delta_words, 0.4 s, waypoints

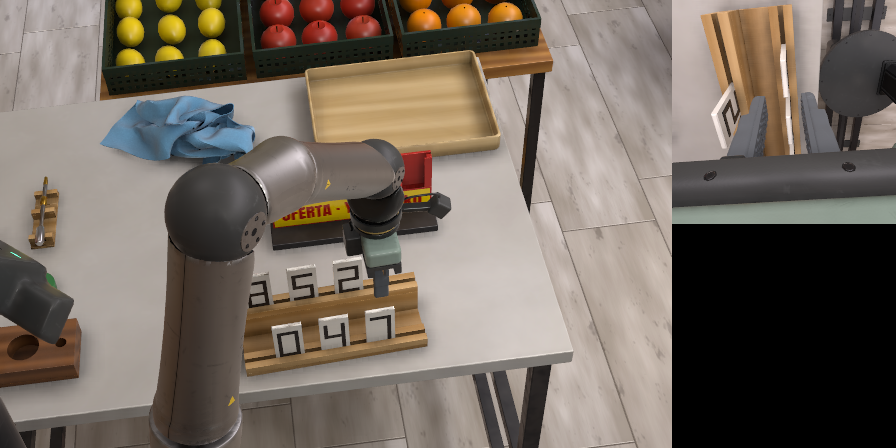R -5 1193 986, 0 100 1, 16 1 -99, 28. Camera 1356, -4 74 68, 100 6 0

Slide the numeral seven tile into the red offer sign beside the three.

R down 68 tipaway 0
